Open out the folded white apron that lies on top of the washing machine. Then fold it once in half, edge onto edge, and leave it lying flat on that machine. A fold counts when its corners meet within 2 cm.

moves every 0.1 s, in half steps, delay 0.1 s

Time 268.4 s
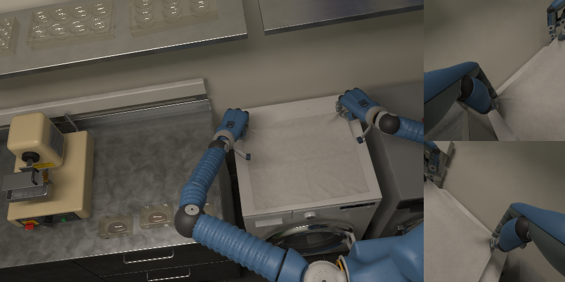C560 R585942528483592534458462583000t525566699i530590701m511572601r481569590e710890425 L473943518512593535473537411000t526440699i531416701m511428601r482431590e432842370

R502498538509506505500 L500498537
R501494517 L505492518508496500500
hold
hold
hold
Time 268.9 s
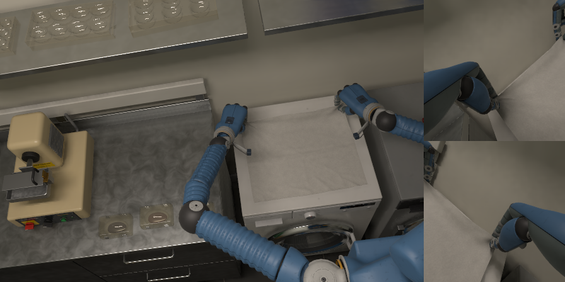C560 R585943535482591538462458582000t525566699i530590701m511572601r481569590e705893425 L472944525511591540476541412000t526440699i531416701m511428601r482431590e435846375

L507494498
hold
hold
R502496499
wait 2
R502496499
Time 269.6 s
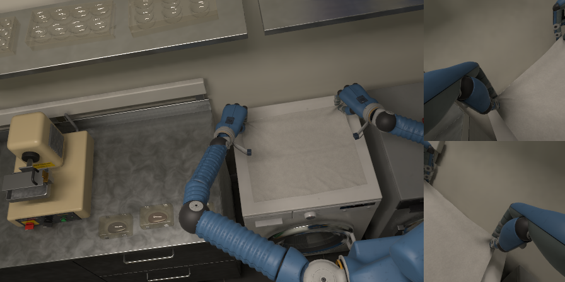C560 R585943536482590539462457582000t525566699i530590701m511572601r481569590e705893425 L472944525511591540476541412000t526440699i531416701m511428601r482431590e435846375

hold
hold
hold
hold
hold
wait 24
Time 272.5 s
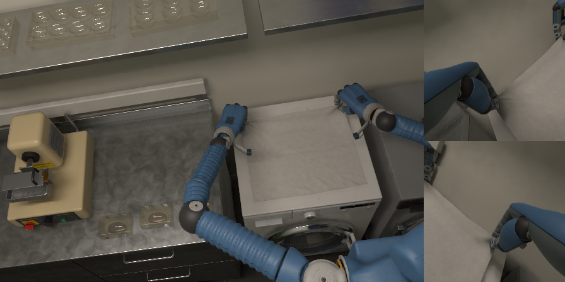C560 R585943536482590539462457582000t525566699i530590701m511572601r481569590e705893425 L472944525511591540476541412000t526440699i531416701m511428601r482431590e435846375

hold
hold
hold
hold
hold
